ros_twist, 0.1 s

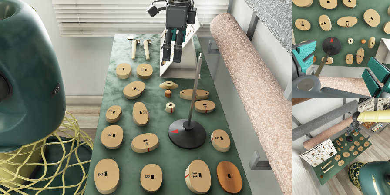R 621 47 316, 0 0 -100, 0 100 0, 112. Base. Camera 678 -607 698, -16 73 -66, 98 22 1

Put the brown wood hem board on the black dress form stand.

twist: {linear: {x: -0.001, y: 0.000, z: 0.001}, angular: {x: 0.00, y: 0.00, z: 0.00}}
gripper: {position: 0.084}
cmd_vel: {linear: {x: 0.000, y: 0.000}, angular: {z: 0.00}}
